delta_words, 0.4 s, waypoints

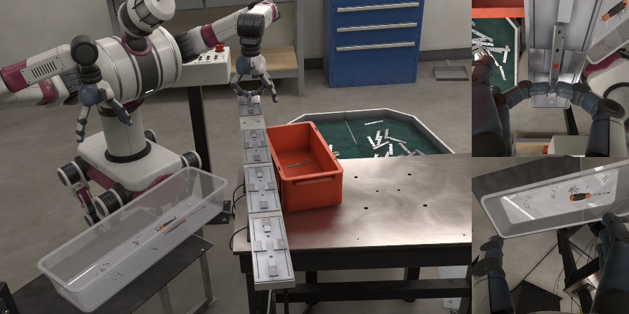R -440 597 1269, 0 100 0, 73 0 68, 126, tips 0 -75 145, 23 74 147, 0 74 147, -23 74 147. L -5 607 1444, -7 99 9, -100 -7 -5, 4, tips 0 14 130, 23 -78 146, 0 -8 130, -23 -78 145. Camera 1045, -4 50 87, 100 8 0

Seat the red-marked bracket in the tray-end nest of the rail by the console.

R right 0t500500500i500500500m500500500r500500500 L left 2 down 3 near 1 ccw 1 tipleft 1 close 4t500494495i500500500m500504499r500500500
